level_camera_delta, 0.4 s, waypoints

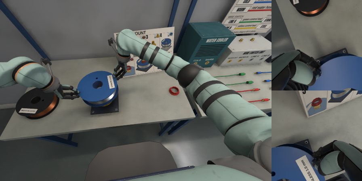R -109 423 371, -67 61 -42, 52 79 31, 0, tips 15 45 99, 23 54 108, 6 52 109. L -265 423 275, 67 62 41, 52 -79 33, 0, tips 15 -45 98, 20 -54 108, 6 -52 108. Base. Camera 611, 1 83 56, 100 -2 0

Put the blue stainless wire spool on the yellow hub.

R503528497501501500500t501512493i492474490m498477487 L500528496500500501500t501490494i496526490m499520489 B500500500
